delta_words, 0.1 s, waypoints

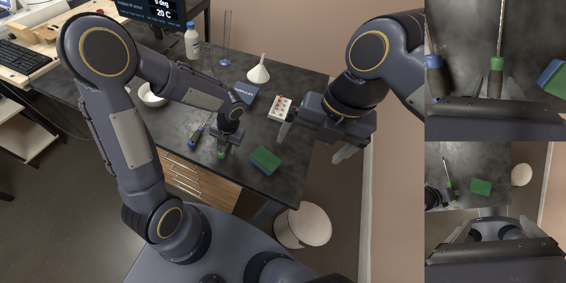R 211 339 211, 0 100 0, 89 0 -45, 110. L 48 577 357, 0 100 0, 90 0 -44, 54. Camera 593, 0 83 55, 100 0 0

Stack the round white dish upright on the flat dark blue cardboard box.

R left 1 L up 6 ccw 1
